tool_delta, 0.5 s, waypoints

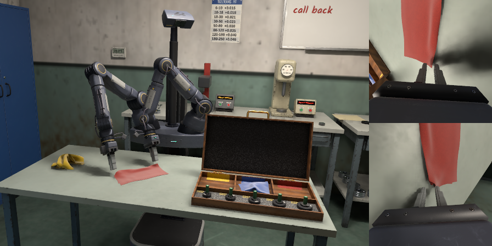R -337 598 1434, 26 88 -39, 49 -47 -73, 23. L -140 598 1565, 26 88 -39, -49 47 73, 18. Base. Camera 636, 1 24 97, 100 -3 0

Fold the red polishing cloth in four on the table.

R505530466528500500517 L505470467471499500522 B500500500
